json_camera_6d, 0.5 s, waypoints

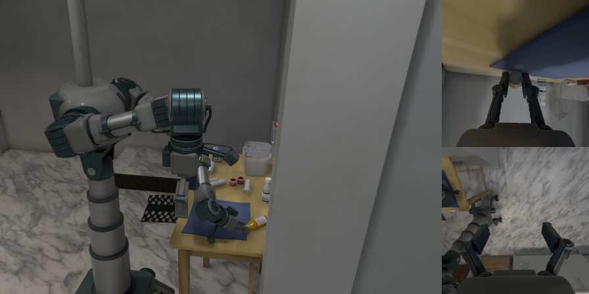R -73 119 788, -4 90 43, -11 42 -90, 96. L 90 312 1411, 63 42 65, -53 -38 76, 24. Base. Camera 909, 4 -90 -43
{"right": {"position": [-0.073, 0.119, 0.788], "rotation": [0.993, 0.081, -0.088, -0.114, 0.423, -0.899], "gripper": 0.096}, "left": {"position": [0.090, 0.312, 1.411], "rotation": [-0.568, 0.823, 0.019, -0.527, -0.381, 0.760], "gripper": 0.024}, "base": [0.000, 0.000, 0.000]}

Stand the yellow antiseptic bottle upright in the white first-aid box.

{"right": {"position": [-0.073, 0.120, 0.788], "rotation": [0.993, 0.081, -0.088, -0.114, 0.421, -0.900], "gripper": 0.096}, "left": {"position": [0.091, 0.290, 1.401], "rotation": [-0.638, 0.763, -0.108, -0.561, -0.364, 0.744], "gripper": 0.000}, "base": [0.000, 0.000, 0.000]}
